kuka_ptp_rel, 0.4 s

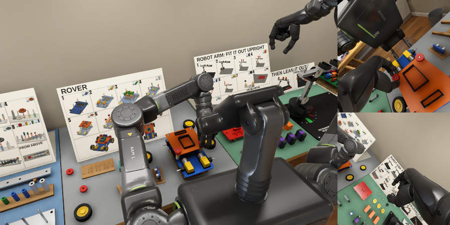R joints 141 56 -75 76 103 -105 4, 461 -351 409, 0 0 -100, 91 42 0, 17, tips 15 24 124, 15 69 126, 7 44 74, -10 40 66, -21 40 59. L joints 107 1 -88 74 132 -105 -104, 388 -57 102, 0 0 -100, 100 -6 0, 17, tips 15 -29 125, 25 -61 126, 6 -62 125, -10 -43 56, -22 -42 51. Torso joints 179. Base. Camera -156 249 758, 73 -23 -64, -30 -95 0

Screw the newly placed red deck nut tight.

R: PTP_REL {A1 0.00, A2 -0.09, A3 -0.01, A4 -0.02, A5 -0.02, A6 0.01, A7 0.05}
R: GRIP(17.9)
L: PTP_REL {A1 4.15, A2 -5.47, A3 -5.34, A4 -2.68, A5 -1.51, A6 -7.27, A7 -21.67}
L: GRIP(2.3)
